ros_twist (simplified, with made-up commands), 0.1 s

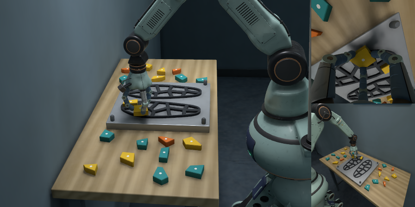R 473 -53 71, 0 0 -100, 48 -88 0, 43, tips 0 -29 146, 26 15 146, -26 15 146. Base. Camera 235 1233 784, 12 -87 -47, -99 -12 -4

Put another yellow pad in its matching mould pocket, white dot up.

twist: {linear: {x: -0.027, y: -0.075, z: -0.011}, angular: {x: 0.02, y: -0.02, z: -1.03}}
gripper: {position: 0.028}
thumb: {thumb_x: 0.000, thumb_y: 0.000, thumb_z: 0.000}
index: {index_x: 0.000, index_y: 0.000, index_z: 0.000}
middle: {middle_x: 0.000, middle_y: 0.000, middle_z: 0.000}
cmd_vel: {linear: {x: 0.000, y: 0.000}, angular: {z: 0.00}}
